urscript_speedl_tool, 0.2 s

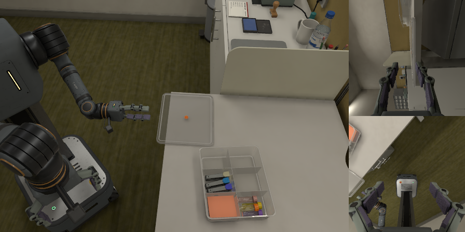R -223 592 216, 0 100 0, -76 0 -65, 106. L -122 873 687, 99 -2 -10, 2 100 3, 45. Camera 900, 0 79 61, 100 0 0

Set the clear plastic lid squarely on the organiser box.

speedl(in_tool([0.000, 0.000, 0.000, 0.00, 0.00, 0.00]), a=5) # right
rq_move(0) # right
speedl(in_tool([-0.016, 0.060, 0.012, -0.04, -0.05, -0.07]), a=5) # left
rq_move(148) # left
